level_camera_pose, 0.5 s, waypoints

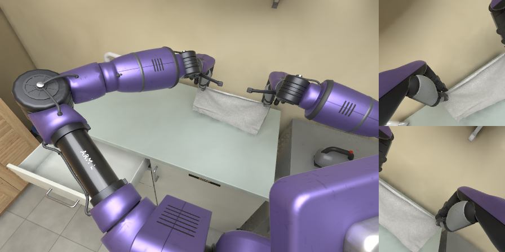R 427 692 758, 9 97 23, 32 -25 91, 0, tips 26 73 218, 38 89 220, 7 88 219, -22 88 213, -48 92 191. L 119 698 868, 9 97 24, -33 25 -91, 0, tips 26 -69 219, 37 -91 221, 7 -86 219, -22 -88 213, -48 -92 191. Camera 1807, 4 77 64, 100 -6 0
R607673439509597523532475591000t500500500i500500500m500500500r500500500l500500500 L530674467509597524467525409000t500500500i500500500m500500500r500500500l500500500

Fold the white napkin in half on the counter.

R607672439510596527532471590000t503526490i498484494m501493497 L530676467510596527467529410000t503470489i499516494m501505497r500499500l500499500
